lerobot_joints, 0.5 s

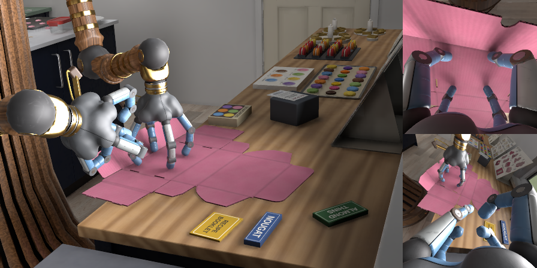R joints 54 22 -26 87 78 -115 26, 603 -336 998, 10 89 -44, 92 -26 -31, 15, tips 0 0 178, 35 0 132, 0 34 132, -34 0 132. L joints -19 9 -14 100 2 -108 -10, 522 -31 824, 1 0 -100, -72 70 0, 116, tips 0 68 179, 68 0 179, 0 -68 179, -68 0 179. Torso joints 475. Base. Camera 1228 -1335 1411, -38 86 -34, 92 39 -5
{"right_j1.pos": 54.4, "right_j2.pos": 21.7, "right_j3.pos": -26.3, "right_j4.pos": 86.7, "right_j5.pos": 77.7, "right_j6.pos": -115.2, "right_j7.pos": 26.1, "right_grip.pos": 8, "right_thumb_x.pos": 0.0, "right_thumb_y.pos": 0.0, "right_thumb_z.pos": 178.4, "right_index_x.pos": 34.6, "right_index_y.pos": 0.4, "right_index_z.pos": 132.4, "right_middle_x.pos": 0.2, "right_middle_y.pos": 34.3, "right_middle_z.pos": 132.3, "right_ring_x.pos": -34.3, "right_ring_y.pos": 0.1, "right_ring_z.pos": 132.2, "left_j1.pos": -19.0, "left_j2.pos": 8.9, "left_j3.pos": -14.4, "left_j4.pos": 99.7, "left_j5.pos": 2.1, "left_j6.pos": -107.8, "left_j7.pos": -10.3, "left_grip.pos": 59, "left_thumb_x.pos": 0.0, "left_thumb_y.pos": 67.5, "left_thumb_z.pos": 178.6, "left_index_x.pos": 67.9, "left_index_y.pos": 0.3, "left_index_z.pos": 179.0, "left_middle_x.pos": 0.2, "left_middle_y.pos": -67.7, "left_middle_z.pos": 178.9, "left_ring_x.pos": -67.6, "left_ring_y.pos": -0.2, "left_ring_z.pos": 179.0, "t1.pos": 475.4, "forward.pos": 0.0, "left.pos": 0.0, "turn_left.pos": 0.0}

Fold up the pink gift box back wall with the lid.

{"right_j1.pos": 56.4, "right_j2.pos": 23.3, "right_j3.pos": -28.9, "right_j4.pos": 89.8, "right_j5.pos": 81.5, "right_j6.pos": -115.3, "right_j7.pos": 30.8, "right_grip.pos": 7, "right_thumb_x.pos": 0.0, "right_thumb_y.pos": 0.7, "right_thumb_z.pos": 178.5, "right_index_x.pos": 34.7, "right_index_y.pos": 0.4, "right_index_z.pos": 132.3, "right_middle_x.pos": 0.2, "right_middle_y.pos": 33.9, "right_middle_z.pos": 132.4, "right_ring_x.pos": -34.0, "right_ring_y.pos": 0.0, "right_ring_z.pos": 132.3, "left_j1.pos": -19.1, "left_j2.pos": 10.1, "left_j3.pos": -14.3, "left_j4.pos": 103.0, "left_j5.pos": 2.5, "left_j6.pos": -112.4, "left_j7.pos": -10.1, "left_grip.pos": 59, "left_thumb_x.pos": 0.0, "left_thumb_y.pos": 67.5, "left_thumb_z.pos": 178.7, "left_index_x.pos": 67.9, "left_index_y.pos": 0.2, "left_index_z.pos": 179.1, "left_middle_x.pos": 0.1, "left_middle_y.pos": -68.3, "left_middle_z.pos": 178.9, "left_ring_x.pos": -67.4, "left_ring_y.pos": -0.1, "left_ring_z.pos": 179.1, "t1.pos": 441.1, "forward.pos": -0.1, "left.pos": 0.0, "turn_left.pos": 0.0}
